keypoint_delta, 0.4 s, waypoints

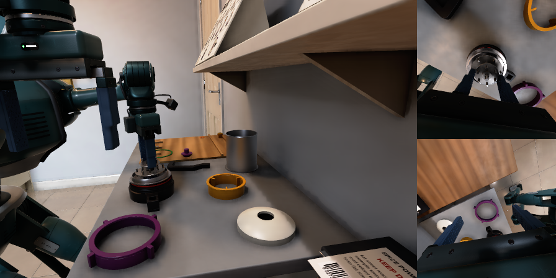R -182 67 286, 0 100 0, -100 0 5, 110. L -161 194 573, 0 100 -1, 50 -1 -87, 49. Base. Camera 286, -1 25 97, 100 4 0

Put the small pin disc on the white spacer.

R500500500 L501505501495501508505500492
